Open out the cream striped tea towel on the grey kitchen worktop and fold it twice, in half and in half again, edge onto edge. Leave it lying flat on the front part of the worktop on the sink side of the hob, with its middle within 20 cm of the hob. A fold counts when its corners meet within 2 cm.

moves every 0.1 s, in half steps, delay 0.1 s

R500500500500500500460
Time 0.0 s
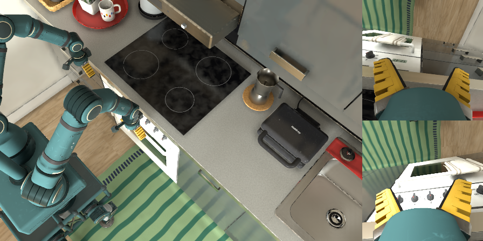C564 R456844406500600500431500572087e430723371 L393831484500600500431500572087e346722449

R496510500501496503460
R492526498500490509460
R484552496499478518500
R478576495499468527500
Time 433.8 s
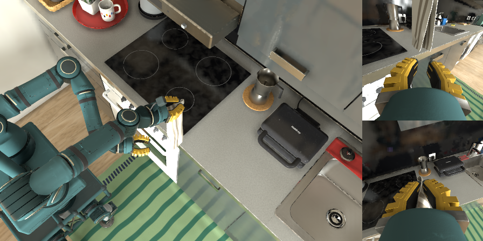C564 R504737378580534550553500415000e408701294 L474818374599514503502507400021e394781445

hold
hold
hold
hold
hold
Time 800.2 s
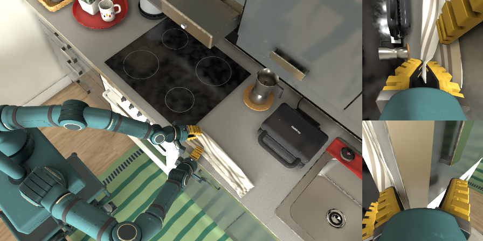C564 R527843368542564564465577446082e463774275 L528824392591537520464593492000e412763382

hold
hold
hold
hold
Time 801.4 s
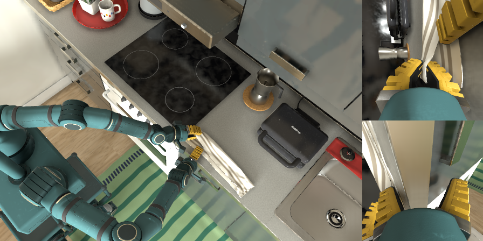C564 R527843368542564564465577446082e463774275 L528824392591537520464593492000e412763382

hold
hold
hold
hold
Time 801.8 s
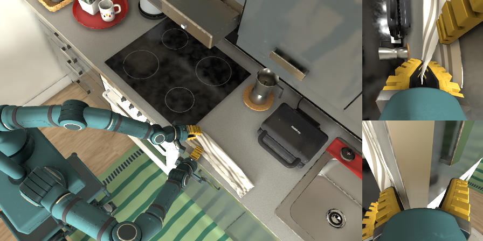C564 R527843368542564564465577446082e463774275 L528824392591537520464593492000e412763382

hold
hold
hold
hold
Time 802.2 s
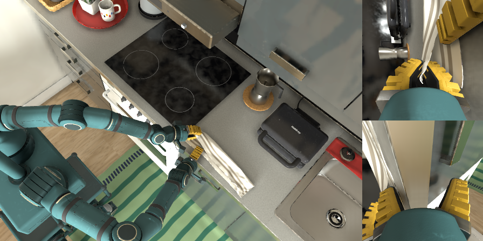C564 R527843368542564564465577446082e463774275 L528824392591537520464593492000e412763382

hold
hold
hold
hold
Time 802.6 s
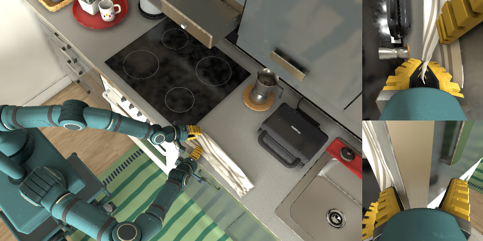C564 R526843368542564564465577446082e463774275 L528824392591537520464593492000e412763382

hold
hold
hold
hold
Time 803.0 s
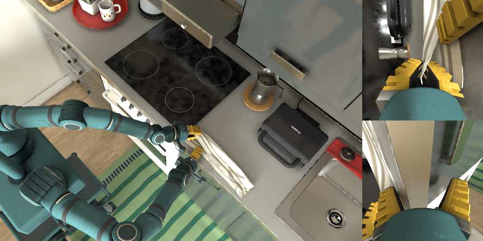C564 R527843368542564564465577446082e463774275 L528824392591537520464593492000e412763382

hold
hold
hold
hold
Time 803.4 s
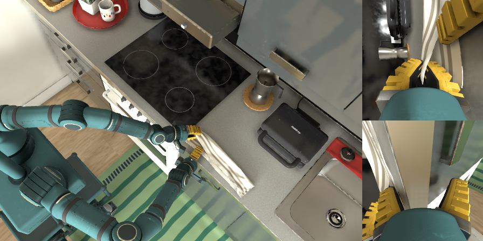C564 R527843368542564564465577446082e463774275 L528824392591537520464593492000e412763382

hold
hold
hold
R502502501
